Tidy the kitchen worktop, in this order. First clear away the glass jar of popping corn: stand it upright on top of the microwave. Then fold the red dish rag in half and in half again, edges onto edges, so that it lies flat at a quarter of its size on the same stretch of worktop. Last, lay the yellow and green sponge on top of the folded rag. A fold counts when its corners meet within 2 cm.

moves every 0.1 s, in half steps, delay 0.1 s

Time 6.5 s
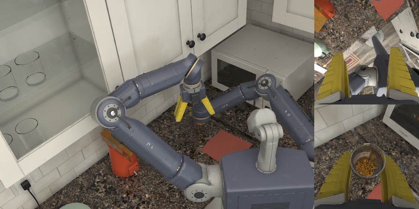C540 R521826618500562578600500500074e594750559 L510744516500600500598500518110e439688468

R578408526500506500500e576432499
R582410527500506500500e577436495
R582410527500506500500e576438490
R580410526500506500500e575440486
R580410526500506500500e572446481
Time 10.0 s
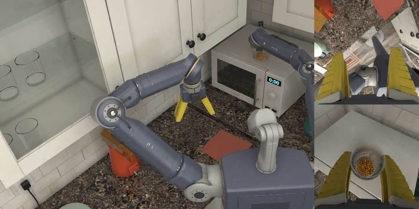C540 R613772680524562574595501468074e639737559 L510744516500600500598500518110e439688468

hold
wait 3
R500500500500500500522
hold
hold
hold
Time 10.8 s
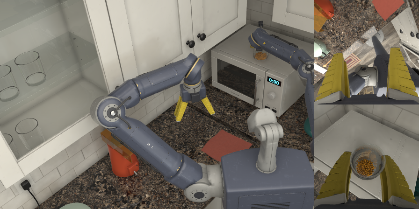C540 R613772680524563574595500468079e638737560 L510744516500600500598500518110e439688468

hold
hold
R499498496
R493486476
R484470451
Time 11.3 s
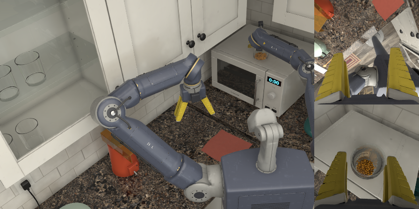C540 R612772679524563574595500468099e638737559 L510744516500600500598500518110e439688468

R477456429
R474452423
R483468447
hold
R500502500
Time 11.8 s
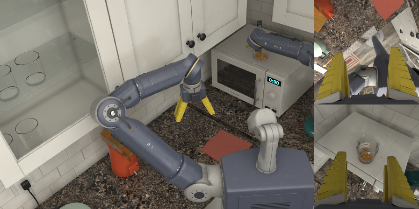C540 R607762664524562575595501468099e647723552 L510744516500600500598500518110e439688468

hold
hold
hold
R500502500
L498500500500498500500
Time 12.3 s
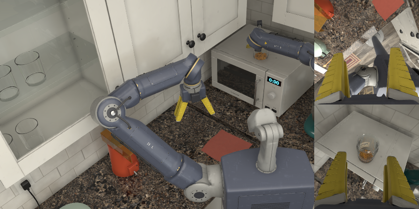C540 R607762664524563574595500468099e646723552 L510744516500600500598500518110e439688468

L496500499500494500500
L492502498500490500500e501498488
L488502497498484500500e500496482
L484502497498480500500e501496478
L480504496498476500500e500498471
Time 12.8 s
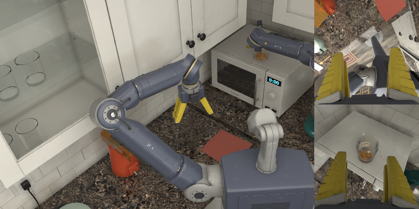C540 R607762663524563574595500468099e646723552 L508744516500600499596500528110e439688466

L477504493498472500500e499498467
L475504492498466500500e500498463
L471504492498462500500e499498457
L468506489498458498500e500500453
L464506486498456498500e499502449
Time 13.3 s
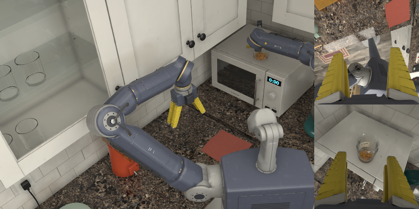C540 R607762664524563574595501468099e647723552 L501745514502600497583500556110e438687456

L462506485497452497500e500504445
L461508483497448495500e500506443
L460508479495446493500e499510438
L458510476496444491500e498512434
L456510476496442491500e499516432
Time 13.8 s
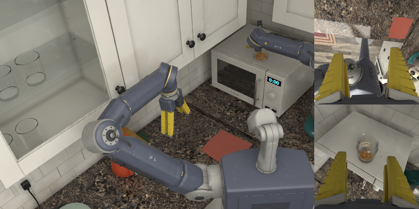C540 R607762663524563574595501468099e647723552 L491748509509599496548499588110e437689441

L457512474494440490500e499520432
L457514470493440486500e499524430
L460516469491438484500e500528428
L460518467491438484500e499532430
L462520467490438481500e499536430
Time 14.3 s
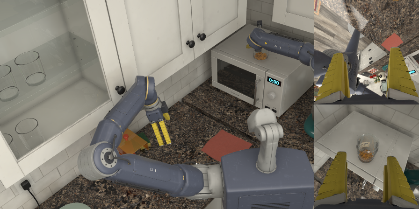C540 R607762663524563574595501468099e647723552 L479751501524597500491503600110e436696422

L466522468488440479500
L469524466487442477500
L472526467487444475500e498548436
L476526468486444472500e497552438
L478528470484448472500e499554442
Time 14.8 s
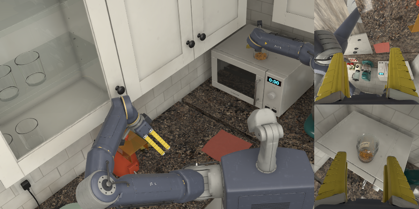C540 R607762663524563574595501468099e647723552 L470758492544589508443521579110e435708404

L482530471484452472500e498556446
L485530474484454470500e499558451
L489530477482458469500e500556455
L492528480482462469500e499556461
L496528483482464469500e500556463
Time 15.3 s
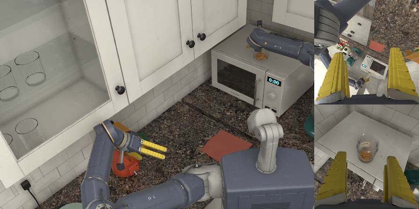C540 R607762663524563574595501468099e647723552 L466766485563575519426552543110e434724389

L498526483482468469500e499554467
L499526485484472472500e500552471
L501524488485476474500e499550475
L502520490485480476500e500546480
L502518492487482477500e500540484
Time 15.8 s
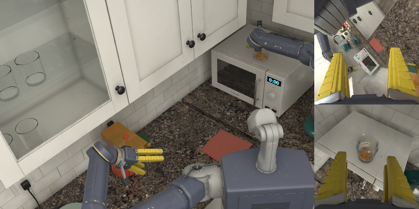C540 R607762663524563574595500468099e647723552 L466773481576559528436576513110e434739380

L503518495488486479500e499536485
L503514495490488481500e500532490
L503512497491490486500e500528492
L502510498492492488500e499522494
L502506498493494492500e499514496
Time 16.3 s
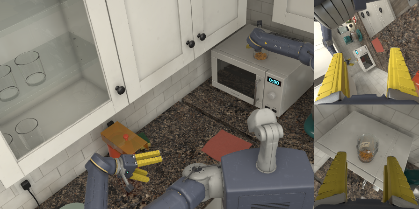C540 R607762663524563574595500468099e646723552 L467777480582547532450587498110e434749377

L500504498497498495500
L500502498498500498500
hold
hold
Le496516499
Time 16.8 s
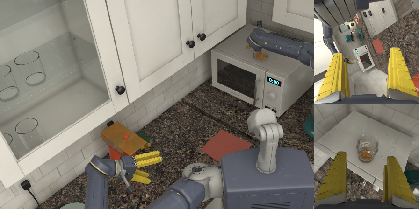C540 R607762663524563574595500468099e646723552 L467778480583545532454589495110e433751376

Le490542498
Le485560501
Le485566503
Le484566507
Le483566511
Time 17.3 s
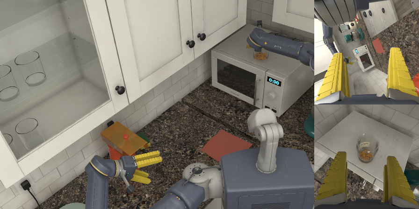C540 R607762663524563574595500468099e646723552 L467778480583545532454589495110e431762376

L500500500500500500500e485566513
Le484564515
Le485564519
Le485562523
Le484560525
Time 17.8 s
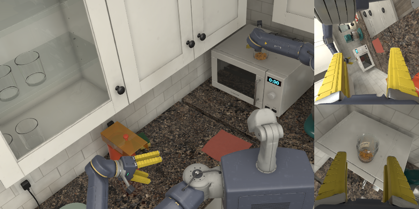C540 R607762663524563574595500468099e646723552 L467778480583545532454589495110e427780380

Le486558528
Le485558529
Le486556534
Le490540526
hold
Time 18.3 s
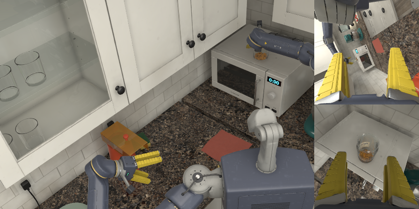C540 R607762663525563574595500468099e646723552 L467778480583545532454589495110e423796387

hold
R489514483502500498460 L502510527502500500460
R479530465504498499460 L504522554502500498460
R471544448508498500460 L507532577504502499460e462496551
R466552439510498500500 L513536589506502499500e457496564
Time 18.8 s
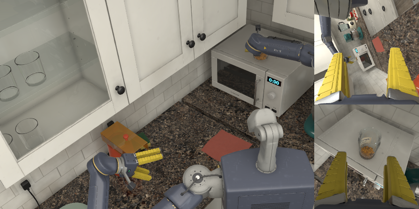C540 R604766658524561576595501469098e648722552 L467781487584544532454589496110e420798392

R464556433510498500460 L518538596506502499500e456492568
R462560430508496500460 L521540599506500501460e457484572
R465560427508496500463 L527538598500500508460e452466586
R465560427508494502500 L534538598494498519460e448448603
R467558427503480503500 L542536595487498530470e447432626
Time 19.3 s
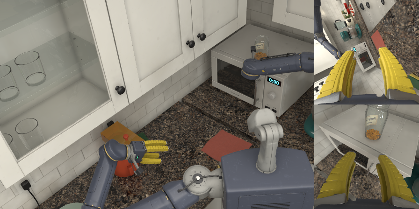C540 R594782639522552582596504472059e651721550 L474792513583546531452588500058e407793413

R470558424496462501500 L552532589483498537500e452424649
R472558424491452502500 L561528583481498541500e464424670
R473556426489448502500 L565526576481498541500
R477548436489450502500 L559524564481498539500
R484538445491458502500e567534486 L552522551484498533500
